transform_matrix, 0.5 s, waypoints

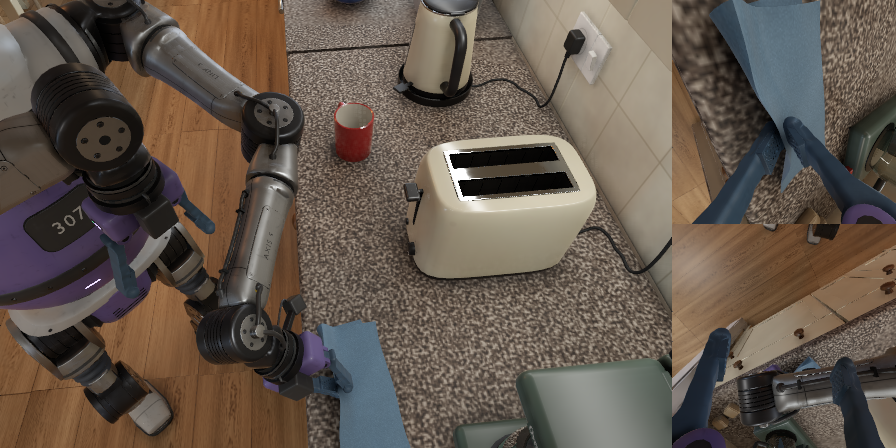R 444 34 253, 0 0 -100, 0 100 0, 100. L 657 97 24, 48 35 -80, 45 68 57, 2. Camera 794 -61 713, -39 45 -81, 77 64 -1
right matrix: -1.000 0.000 0.000 0.444 0.000 1.000 0.000 0.034 0.000 0.000 -1.000 0.253; gripper: 0.100
left matrix: -0.749 0.454 0.484 0.657 0.640 0.684 0.350 0.097 -0.172 0.571 -0.802 0.024; gripper: 0.002

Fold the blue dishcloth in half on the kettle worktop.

right matrix: -1.000 0.000 0.000 0.444 0.000 1.000 0.000 0.033 0.000 0.000 -1.000 0.252
left gripper: 0.004
